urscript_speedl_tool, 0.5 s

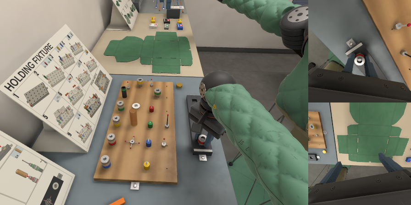R 53 243 984, 0 100 0, -22 0 98, 110. L 161 491 365, 0 100 0, -63 0 78, 29. Base. Camera 516, 0 67 74, 100 -1 0

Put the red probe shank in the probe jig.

speedl(in_tool([0.000, 0.000, 0.000, 0.00, 0.00, 0.00]), a=5) # right
rq_move(0) # right
speedl(in_tool([0.000, 0.000, 0.011, 0.00, 0.00, -0.02]), a=5) # left
rq_move(161) # left
set_base([0.000, 0.000, 0.000])
